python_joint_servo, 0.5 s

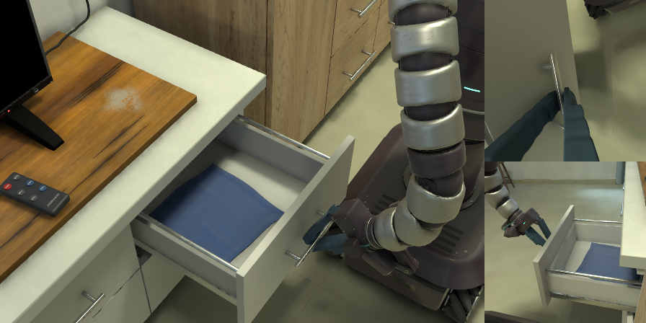R joints 34 38 -29 14 -64 23 76, 465 -127 370, -1 -68 -74, 0 74 -68, 9. Torso joints 33. Camera 1211 223 1520, -55 -39 -74, -57 82 -1
arm.servo_j([0.599, 0.659, -0.503, 0.243, -1.111, 0.402, 1.320])
arm.gripper.move(0.009)
torso.move(0.033)

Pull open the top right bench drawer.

arm.servo_j([0.460, 0.660, -0.488, 0.227, -1.024, 0.411, 1.330])
arm.gripper.move(0.000)
